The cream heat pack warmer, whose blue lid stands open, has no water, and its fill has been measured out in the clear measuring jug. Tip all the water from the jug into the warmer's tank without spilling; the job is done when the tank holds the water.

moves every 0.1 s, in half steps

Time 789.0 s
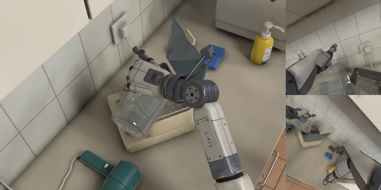C552 R582626410501600500417500556096t515488623i521606624m504606625r487607622l472604602e643630409 L485665392467582547581550470000t565405580i522455562m505453559r488455556l471453556e542666302

L510492517483500510500
L512492518481500510500
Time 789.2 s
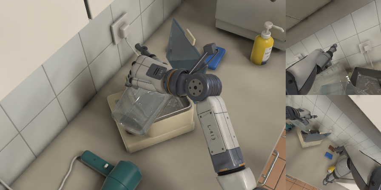C552 R582626410501600500417500556096t515488623i521606624m504606625r487607622l472604602e643630409 L486665393465583544579551467000t565405580i522455562m505453559r488455556l471453556e542664304

L515494521479500511500
L516494524478500513500e513464527
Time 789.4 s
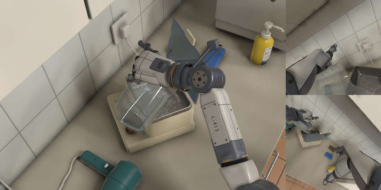C552 R582626410501600500417500556096t515488623i521606624m504606625r487607622l472604602e643630409 L488664396460584536577552463000t565405580i522455562m505453559r488455556l471453556e544661307

L516496526475500514500e517458528
L516496526475500514500e522458532
